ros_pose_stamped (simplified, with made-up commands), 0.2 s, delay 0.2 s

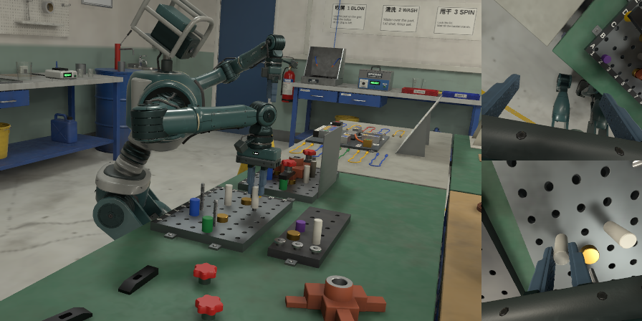R 306 -425 80, 0 0 -100, -88 48 0, 19. L 425 225 263, 0 0 -100, 0 -100 0, 110. Base. Camera 139 -1678 467, 9 97 -24, 99 -8 7
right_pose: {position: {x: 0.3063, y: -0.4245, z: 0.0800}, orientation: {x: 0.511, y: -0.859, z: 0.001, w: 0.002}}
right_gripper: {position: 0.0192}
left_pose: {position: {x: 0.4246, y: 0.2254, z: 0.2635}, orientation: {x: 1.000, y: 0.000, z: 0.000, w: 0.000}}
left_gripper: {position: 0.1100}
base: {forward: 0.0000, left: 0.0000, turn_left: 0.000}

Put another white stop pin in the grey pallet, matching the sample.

right_pose: {position: {x: 0.3060, y: -0.4246, z: 0.0711}, orientation: {x: 0.511, y: -0.859, z: 0.001, w: 0.002}}
right_gripper: {position: 0.0002}
base: {forward: 0.0001, left: 0.0001, turn_left: -0.001}
